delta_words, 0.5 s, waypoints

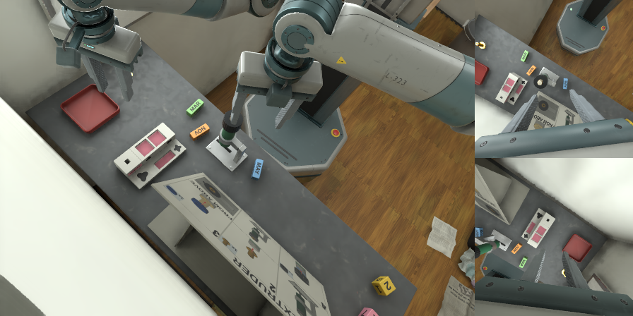R -154 558 355, 0 100 0, -96 0 29, 44. L 137 518 293, 0 100 0, 100 0 -3, 82. Camera 1543, 17 92 36, 98 -18 0

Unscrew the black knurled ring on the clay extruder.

R right 0 L left 26 down 5 away 23 cw 36 close 5
